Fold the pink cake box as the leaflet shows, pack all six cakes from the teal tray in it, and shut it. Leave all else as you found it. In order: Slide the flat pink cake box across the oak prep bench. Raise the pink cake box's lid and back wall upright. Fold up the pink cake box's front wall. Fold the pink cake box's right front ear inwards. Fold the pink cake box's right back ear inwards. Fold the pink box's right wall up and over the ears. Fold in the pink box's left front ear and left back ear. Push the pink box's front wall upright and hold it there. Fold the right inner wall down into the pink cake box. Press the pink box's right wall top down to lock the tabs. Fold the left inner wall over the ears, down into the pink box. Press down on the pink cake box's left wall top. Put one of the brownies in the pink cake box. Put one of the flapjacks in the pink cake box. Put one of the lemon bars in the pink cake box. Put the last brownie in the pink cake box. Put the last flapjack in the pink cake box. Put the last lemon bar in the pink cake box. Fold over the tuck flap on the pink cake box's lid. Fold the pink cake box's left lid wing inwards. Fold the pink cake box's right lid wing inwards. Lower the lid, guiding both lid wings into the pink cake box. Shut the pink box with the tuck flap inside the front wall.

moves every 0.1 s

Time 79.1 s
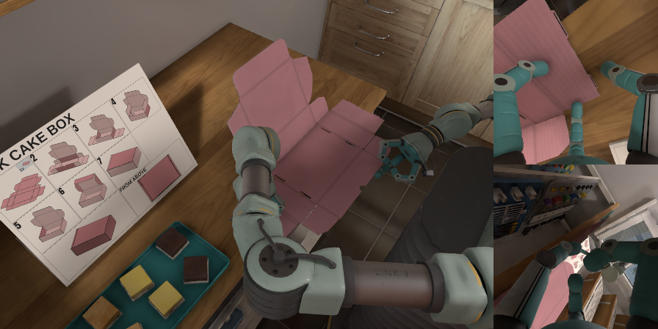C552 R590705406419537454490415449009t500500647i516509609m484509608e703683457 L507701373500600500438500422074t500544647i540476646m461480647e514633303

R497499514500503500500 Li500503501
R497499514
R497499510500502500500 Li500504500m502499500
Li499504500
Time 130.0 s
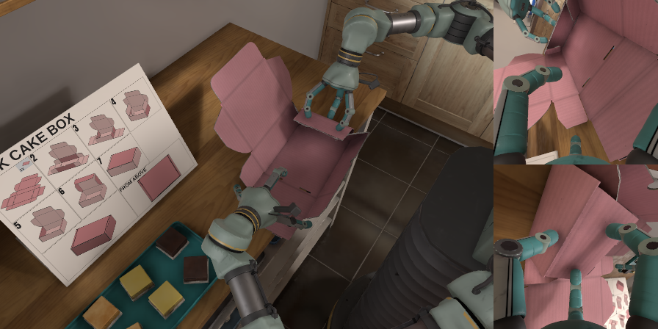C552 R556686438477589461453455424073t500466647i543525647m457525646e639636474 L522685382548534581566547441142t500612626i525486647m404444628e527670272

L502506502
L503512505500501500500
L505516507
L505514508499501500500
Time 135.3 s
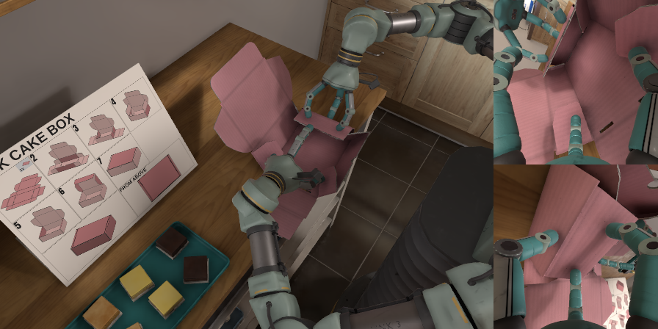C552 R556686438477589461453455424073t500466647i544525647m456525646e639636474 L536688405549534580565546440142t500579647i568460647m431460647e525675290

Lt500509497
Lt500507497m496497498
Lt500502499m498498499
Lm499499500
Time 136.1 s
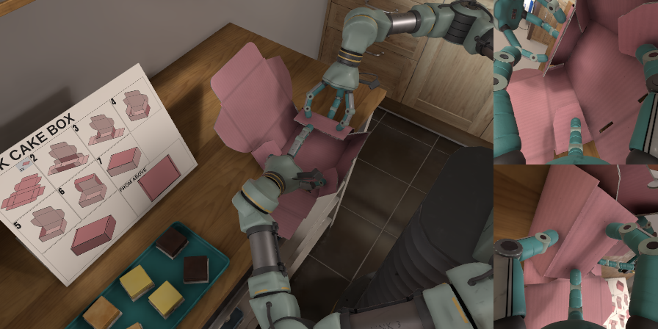C552 R556686438477589461453455424073t500466647i544525647m456525646e639636474 L536688405549535580565546440142t500584645i569460647m428458646e525675290

L501493500m502501500
L501488500t500497501m502501500
L501485499t500498501m502501500
L501483499501500500500
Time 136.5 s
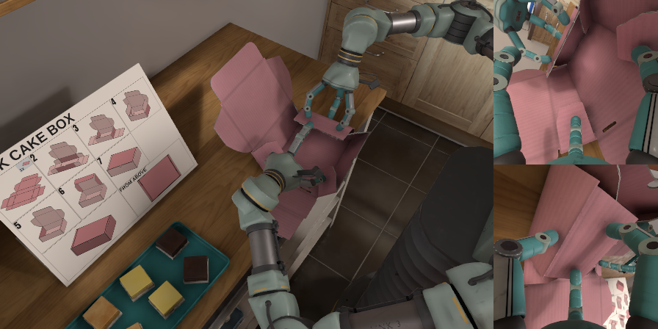C552 R556686438477589461453455424073t500466647i544525647m456525646e639636474 L536686405549535580565546440142t500580647i569460647m431460647e524674290

L501481499503500499500
L501478499505500498500
L501477500507500497500
L500475500508500496500
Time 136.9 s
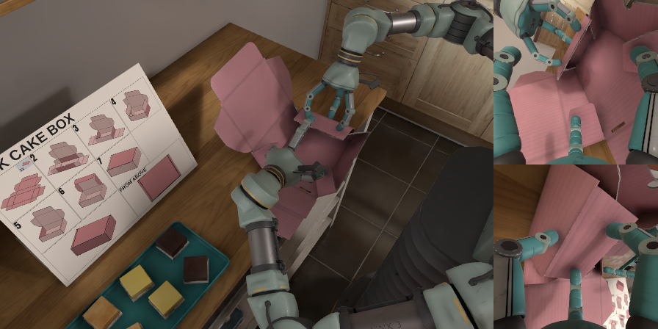C552 R556686438477589461453455424073t500466647i544525647m456525646e639636474 L536680405549532581566547442142t500579647i569460647m431460647e524673290

L500473499509500495500
L500475498507500496500
L500483498505500497500
hold
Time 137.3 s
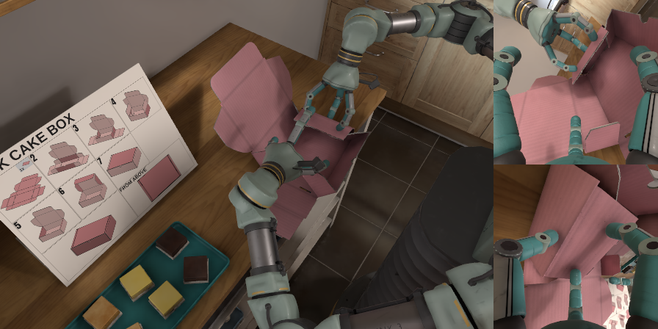C552 R556686438477589461453455424073t500466647i544525647m456525646e639636474 L535671405550522584568549446142t500579647i569460647m431460647e524674289

hold
hold
hold
hold
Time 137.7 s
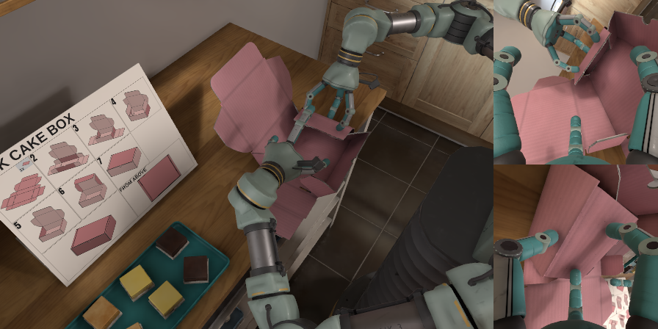C552 R556686438477589461453455424073t500466647i544525647m456525646e639636474 L535671405551520584569549447142t500579647i569460647m431460647e525674289

Lt500507497m494497498
Lt500519490m486492492
Lt500521488m485491492
Lt500520487m486492491
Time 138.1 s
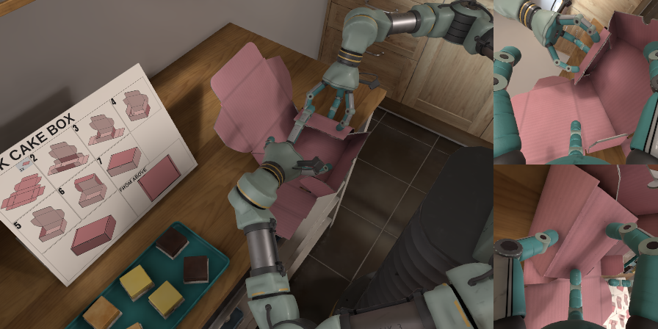C552 R556686438477589461453455424073t500466647i544525647m456525646e639636474 L535671405551520584569549447142t500595639i569460647m421454641e525674289

Lt500514489m486492489
Lt500509492m487492488
Lt500507494m490494491
Lm494496494
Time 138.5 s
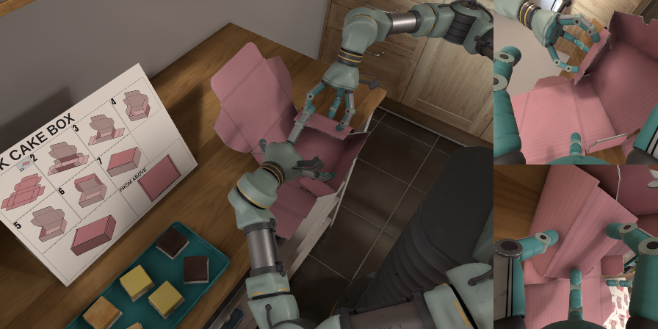C552 R556686438477589461453455424073t500466647i544525647m456525646e639636474 L535671405551520584569549447142t500609628i569460647m406445629e525674289

Lm497498497
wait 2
L502502499
L502505499
L502508499499500500500
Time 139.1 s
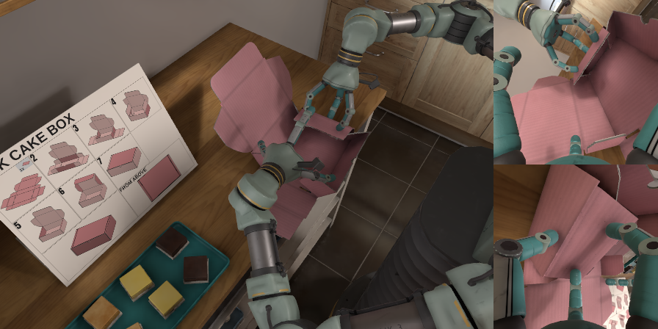C552 R556686438477589461453455424073t500466647i544525647m456525646e639636474 L535672404551520584569549446142t500612626i569460647m404444628e525674289

L501509500
hold
hold
hold
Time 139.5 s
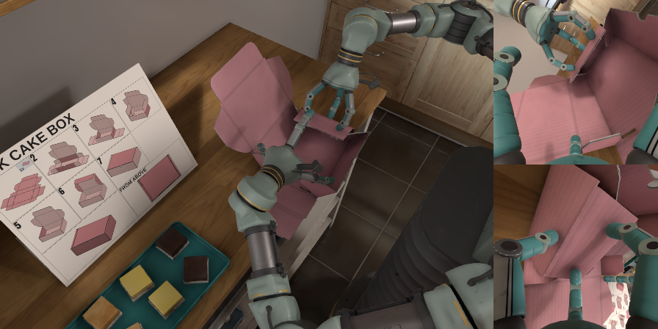C552 R556686438477589461453455424073t500466647i544525647m456525646e639636474 L535674405551521584569549446142t500612626i569460647m404444628e525675289

hold
L500501497t500481515i502499500m519511516
L499502495t500472520m525515519
L498503494t500476517i502499500
L497504494t500478511
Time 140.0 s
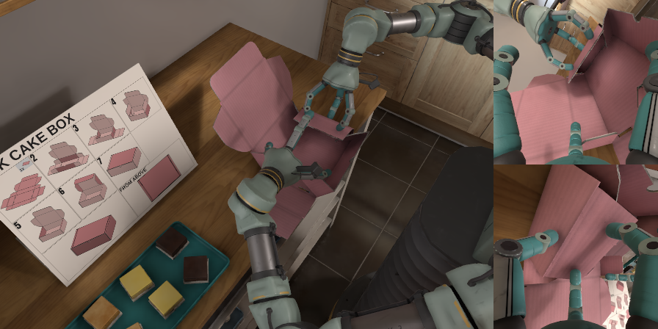C552 R556686438477589461453455424073t500466647i544525647m456525646e639636474 L535675404551521584569549446142t500589644i571459646m424456644e525675288

L496504494t500485506
L497504494t500495501
L498503495t500503499
hold
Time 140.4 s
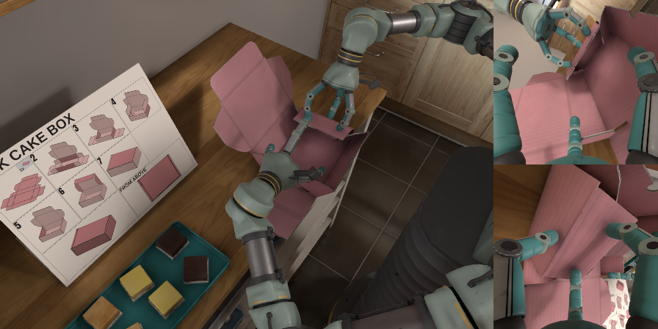C552 R556686438477589461453455424074t500466647i544525647m456525646e639636474 L534676402551521584568549446142t500577648i571459646m430458647e526675287

Lt500505498
Lm498502499
Lt500503499
Lt500501499
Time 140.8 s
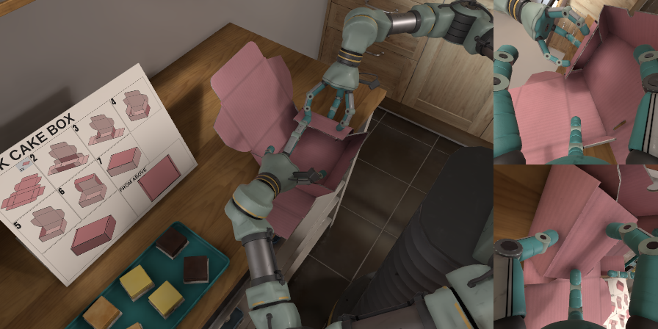C552 R556686438477589461453455424074t500466647i544525647m456525646e639636474 L533677402551521584568549446142t500583646i571459646m429460647e526676286

Lt500499500
hold
Lt500499501
L501495499
L501489499
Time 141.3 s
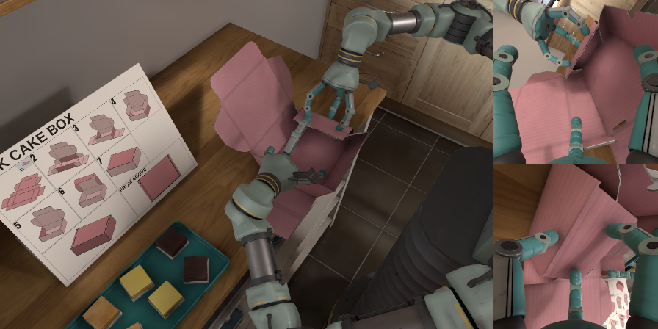C552 R556686438477589461453455424074t500466647i544525647m456525646e639636474 L533677402551521584569549446142t500582647i571459646m428460646e526676286

L500483498m500499500
L498480496
L496483495500501500500m501499500
L497489496
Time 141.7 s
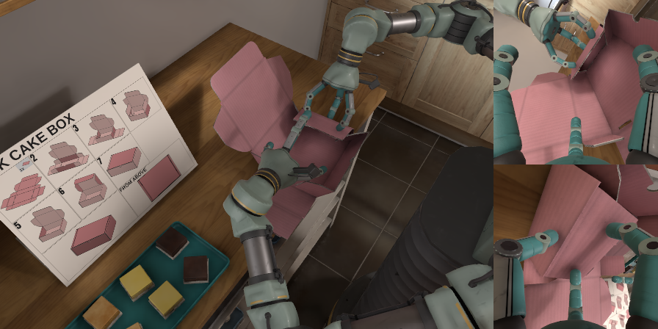C552 R556686438477589461453455424074t500466647i544525647m456525646e639636474 L533671401551521584568549446142t500582647i571459646m428459646e525673286

hold
hold
hold
hold
Lt500512493m489494494
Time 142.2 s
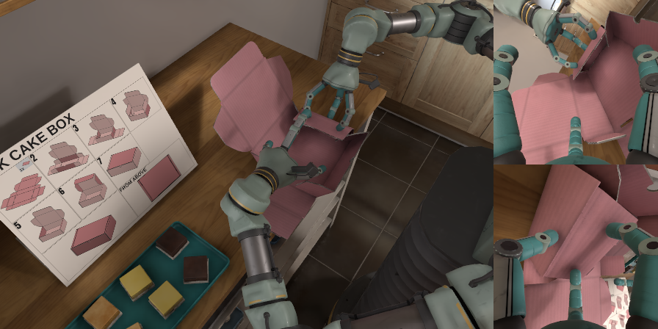C552 R556686438477589461453455424074t500466647i544525647m456525646e639636474 L532670400551521583568549445142t500582647i571459646m429459646e524672286

Lt500521487m485492491
Lm485492491
Lm489493492
hold
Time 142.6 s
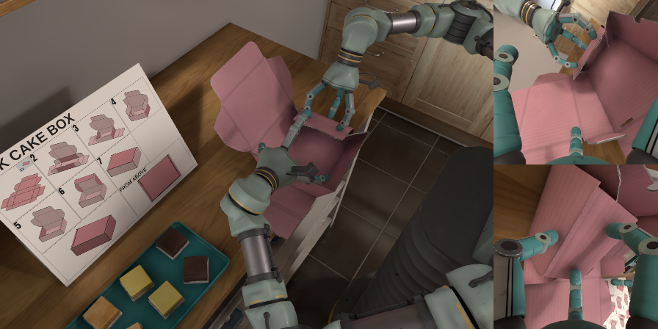C552 R556686438477589461453455424074t500466647i544525647m456525646e639636474 L532670400551521583568549445142t500603634i571459646m413450636e524672286

hold
Lm498499499
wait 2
L501502500
L502505500
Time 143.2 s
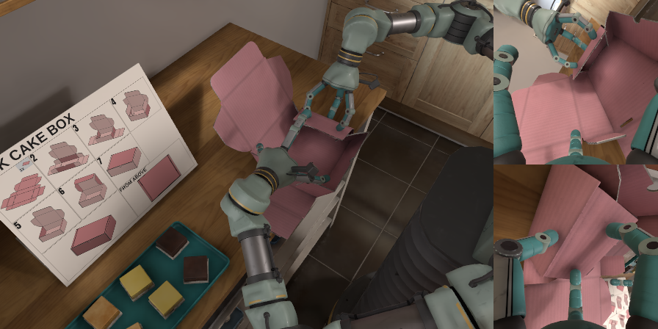C552 R556686438477589461453455424074t500466647i544525647m456525646e639636474 L532671400551521583568549445142t500603634i571459646m410448635e524672286

L502508500
L502509501
L501510500
L501509500
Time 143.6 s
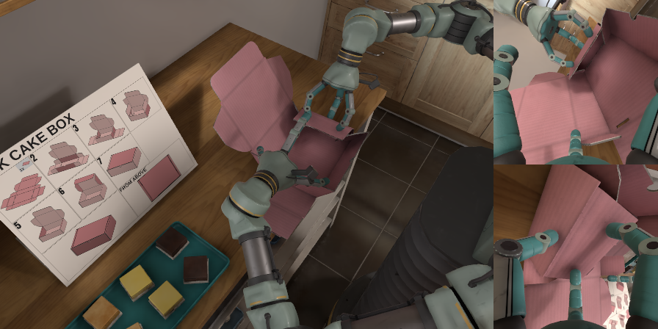C552 R556686438477589461453455424074t500466647i544525647m456525646e639636474 L532674401551521583568549445142t500603634i571459646m410448635e525674286

L501507499
Lm500501499
Lt500500501m497500497
Lm499500498
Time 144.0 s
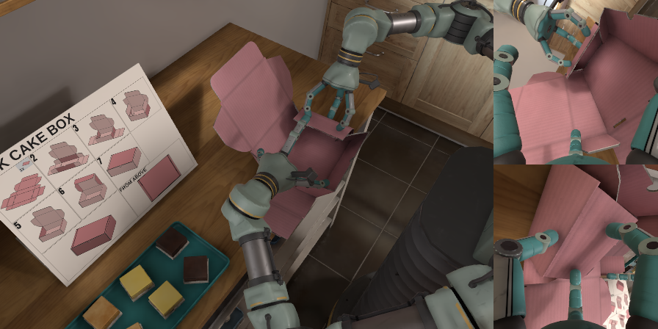C552 R556686438477589462453455424074t500466647i544525647m456525646e639636474 L532675400552521583568548445142t500603634i571459646m410448634e525674286

hold
hold
Lm500500501
L500500500m500500501
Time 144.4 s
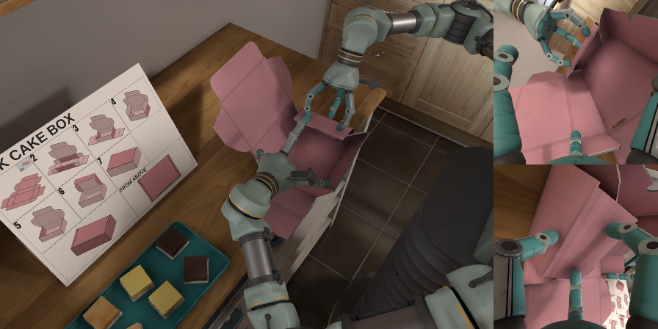C552 R556686438477589461453455424074t500466647i544525647m456525646e639636474 L532675400552521583569547445142t500603635i571459646m409448633e525674286

L499497499
L499493498
L498491497
L498488496
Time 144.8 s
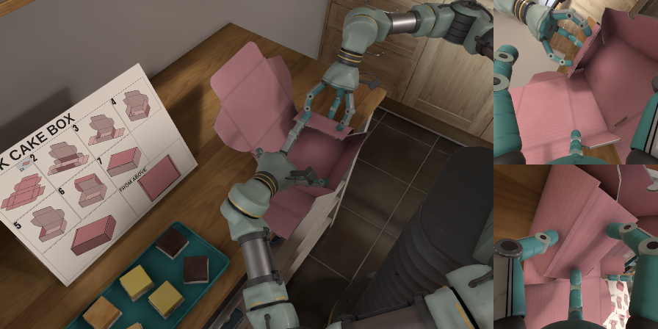C552 R556686438477589461453455424074t500466647i544525647m456525646e639636474 L532674400551521583568548445142t500603635i571459646m410448634e525674286

L499487496
L500488497
hold
L501495499
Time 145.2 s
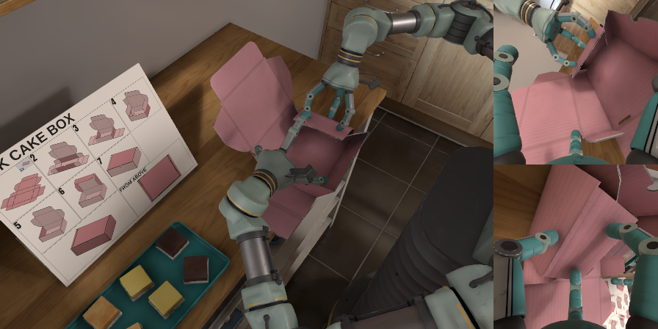C552 R556686438477589461453455424074t500466647i544525647m456525646e639636474 L531671399551521583568549445142t500603635i571459646m410448634e524672285

hold
hold
hold
Lt500505495m493496493
Lt500509491
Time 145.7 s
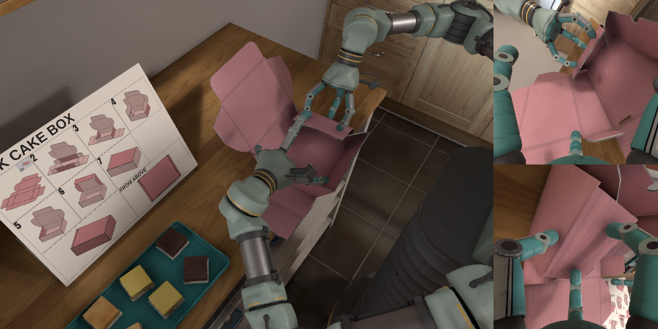C552 R556686438477589461453455424074t500466647i544525647m456525646e639636474 L531670399551521583568549445142t500605633i571459646m407447632e524672285

Lt500508492m493496493
hold
hold
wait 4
L495501489
